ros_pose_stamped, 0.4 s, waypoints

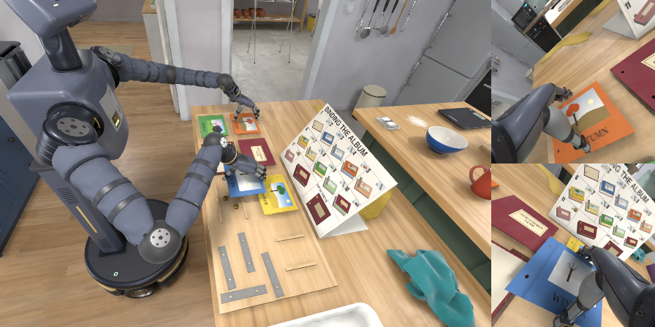R 538 -178 69, 1 3 -100, 100 0 1, 96, tips 16 -26 115, 21 116 118, 4 117 119, -13 115 117, -28 110 98. L 636 223 49, 0 0 -100, -100 -1 0, 96, tips 15 12 123, 21 -106 124, 4 -106 125, -13 -107 122, -28 -104 102. Base. Camera 369 -740 725, 21 68 -71, 97 -22 7
right_pose: {position: {x: 0.5379, y: -0.1778, z: 0.0687}, orientation: {x: -0.707, y: -0.707, z: -0.016, w: 0.007}}
right_gripper: {position: 0.0960}
right_thumb: {thumb_x: 0.0161, thumb_y: -0.0261, thumb_z: 0.1151}
right_index: {index_x: 0.0209, index_y: 0.1158, index_z: 0.1179}
right_middle: {middle_x: 0.0038, middle_y: 0.1166, middle_z: 0.1189}
right_ring: {ring_x: -0.0128, ring_y: 0.1148, ring_z: 0.1170}
right_little: {little_x: -0.0282, little_y: 0.1098, little_z: 0.0984}
left_pose: {position: {x: 0.6361, y: 0.2232, z: 0.0487}, orientation: {x: -0.710, y: 0.705, z: -0.002, w: 0.001}}
left_gripper: {position: 0.0960}
left_thumb: {thumb_x: 0.0151, thumb_y: 0.0120, thumb_z: 0.1231}
left_index: {index_x: 0.0211, index_y: -0.1057, index_z: 0.1242}
left_middle: {middle_x: 0.0040, middle_y: -0.1062, middle_z: 0.1253}
left_ring: {ring_x: -0.0125, ring_y: -0.1069, ring_z: 0.1215}
left_little: {little_x: -0.0281, little_y: -0.1044, little_z: 0.1022}
base: {forward: 0.0000, left: 0.0000, turn_left: 0.000}

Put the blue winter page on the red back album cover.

right_pose: {position: {x: 0.4936, y: -0.0686, z: 0.0670}, orientation: {x: -0.707, y: -0.707, z: -0.019, w: 0.012}}
right_thumb: {thumb_x: 0.0135, thumb_y: -0.0239, thumb_z: 0.1161}
right_index: {index_x: 0.0209, index_y: 0.1096, index_z: 0.1204}
right_middle: {middle_x: 0.0037, middle_y: 0.1149, middle_z: 0.1197}
right_ring: {ring_x: -0.0119, ring_y: 0.1098, ring_z: 0.1190}
left_pose: {position: {x: 0.6361, y: 0.2232, z: 0.0488}, orientation: {x: -0.710, y: 0.705, z: -0.003, w: 0.001}}
